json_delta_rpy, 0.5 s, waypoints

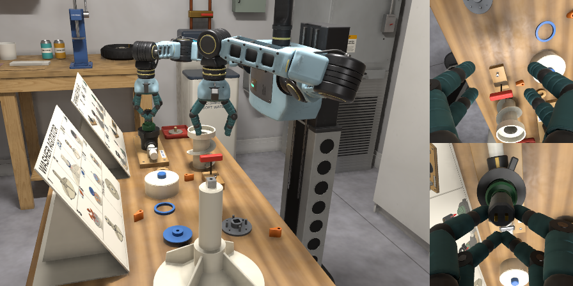R 498 -97 153, 0 0 -100, -99 14 0, 20, tips 19 -18 130, 19 18 130, -19 5 130, -19 -5 130. L 370 301 229, 0 -1 -100, 97 -25 0, 59, tips 19 38 131, 19 -38 131, -19 -38 131, -19 38 131. Base. Camera 636 1230 568, -26 -89 -37, -96 27 2

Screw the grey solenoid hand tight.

{"right": {"position": {"x": 6.9, "y": -4.2, "z": 0.4}, "rotation": {"roll": 0.0, "pitch": 0.1, "yaw": -24.4}, "grip": 0.05, "thumb": {"thumb_x": 0.4, "thumb_y": 23.8, "thumb_z": -11.9}, "index": {"index_x": 2.0, "index_y": -38.1, "index_z": -24.0}, "middle": {"middle_x": 0.0, "middle_y": -33.9, "middle_z": -27.0}, "ring": {"ring_x": 0.0, "ring_y": 33.0, "ring_z": -26.0}}, "left": {"position": {"x": -0.2, "y": -0.5, "z": 0.2}, "rotation": {"roll": 0.1, "pitch": 0.0, "yaw": 0.0}, "thumb": {"thumb_x": 0.0, "thumb_y": -0.1, "thumb_z": 0.0}, "index": {"index_x": 0.0, "index_y": 0.3, "index_z": 0.0}, "middle": {"middle_x": 0.0, "middle_y": 0.3, "middle_z": 0.0}, "ring": {"ring_x": 0.0, "ring_y": -0.3, "ring_z": 0.0}}, "base": {"forward": 0.0, "left": 0.1, "turn_left": 0.0}}
